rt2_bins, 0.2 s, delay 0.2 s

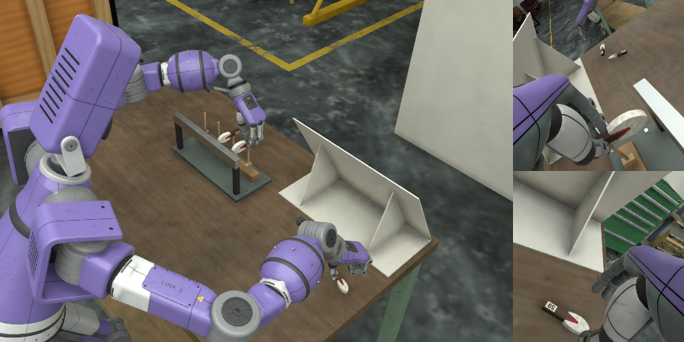R 646 -277 65, 2 0 -100, 100 -7 2, 50, tips 15 14 124, 24 80 126, 7 79 125, -10 41 66. L 602 203 152, -2 -2 -100, -27 96 -2, 4, tips 14 -38 124, 23 -57 125, 7 -57 125, -10 -43 55. Base. Camera 51 -948 1173, 33 67 -67, 90 -44 2

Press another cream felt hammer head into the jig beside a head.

0 128 128 128 128 128 128 123 128 128 128 128 128 128 128 128 128 128 128 128 128 128 128 128 128 128 255 128 128 128 128 128 128 128 128 128 128 128 128 128 128 128
